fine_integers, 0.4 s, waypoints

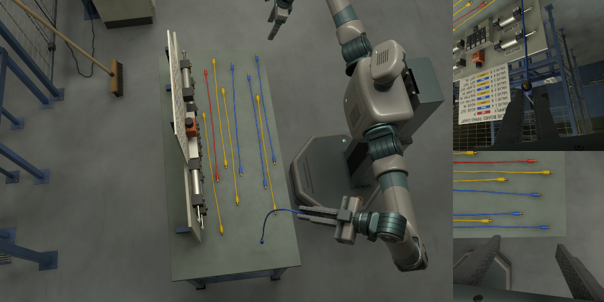R 423 -429 1190, 26 -3 -97, -16 -99 -1, 91. L 491 506 1485, 80 -37 -48, 42 91 0, 14. Base. Camera 712 777 2715, -1 -38 -93, -99 12 -4
42296,-42898,118968,31002,-2451,4058,9085,49139,50626,148489,4438,20333,-2669,1443,0,0,0

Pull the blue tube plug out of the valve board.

46814,-45736,115215,30129,-7531,3049,7136,50131,45757,148227,6585,19993,-3757,11,24,1,-1
